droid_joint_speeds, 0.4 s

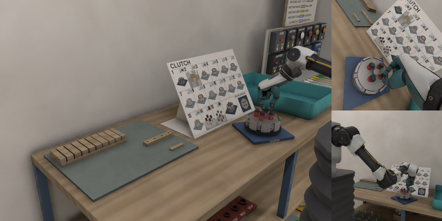R joints 17 36 85 53 -70 -29, 506 -415 96, 1 0 -100, 91 42 1, 0, tips 13 34 124, 17 54 125, 7 45 63, -10 43 56, -22 42 51. Torso joints 439. Base. Camera -14 593 512, 68 -63 -37, -68 -73 -1

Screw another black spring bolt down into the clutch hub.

[-0.16, -0.13, 0.22, -0.66, 0.13, 0.95, 1.00, 0.004, 0.001, -0.001, 0.001, 0.002, 0.003, 0.000, 0.000, 0.000, 0.000, 0.000, 0.000, 0.000, 0.000, 0.000, 0.000, 0.000, 0.000, 0.000]
